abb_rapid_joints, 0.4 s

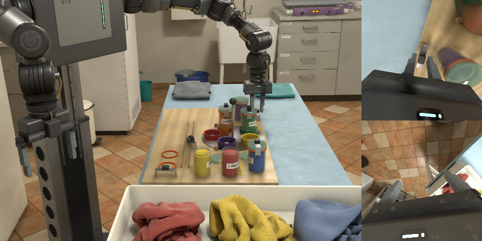R joints -59 139 30 105 -47 12 147, 500 -397 1067, 0 0 -100, 0 100 0, 110. L joints 73 67 -106 76 -57 1 -126, 433 596 901, 0 0 -100, -72 -69 0, 28. Torso joints 886. Base. Camera 1371 -865 1522, -64 68 -36, 74 68 -4
T_ROB_R: MoveAbsJ [-59.5,139.1,29.9,105.4,-47.3,12.4,147.1], vmax, fine, tool0;
T_ROB_R: g_MoveTo 110.0;
T_ROB_L: MoveAbsJ [73.0,67.2,-106.5,76.2,-57.2,1.0,-125.8], vmax, fine, tool0;
T_ROB_L: g_MoveTo 27.7;
Set_torso [886.1];
Set_base [0.0,0.0,0.0];

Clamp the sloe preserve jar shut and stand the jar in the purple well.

T_ROB_L: MoveAbsJ [73.1,67.2,-106.4,76.5,-57.3,0.9,-125.6], vmax, fine, tool0;
T_ROB_L: g_MoveTo 9.5;
Set_base [0.1,0.0,0.0];
